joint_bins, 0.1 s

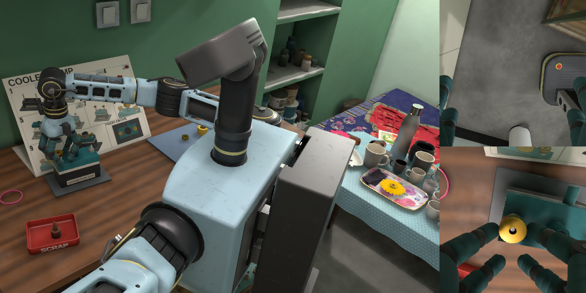R joints 85 16 -78 58 -100 97 -34, 589 -107 118, 0 -1 -100, -25 -97 1, 24, tips 18 -20 131, 19 20 131, -19 13 131, -19 -15 131. L joints 31 119 -26 111 -64 88 -83, 337 472 221, 0 0 -100, 0 -100 0, 112, tips 19 66 131, 19 -66 131, -19 -66 131, -19 66 131. Torso joints 635. Base. Camera -160 576 811, 32 -78 -55, -89 -44 11

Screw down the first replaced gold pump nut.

128 126 128 125 127 128 146 52 128 128 128 128 128 128 128 127 128 128 129 128 128 128 128 128 128 128 128 255 128 128 128 128 128 128 128 128 128 128 128 128 128 128 128 128
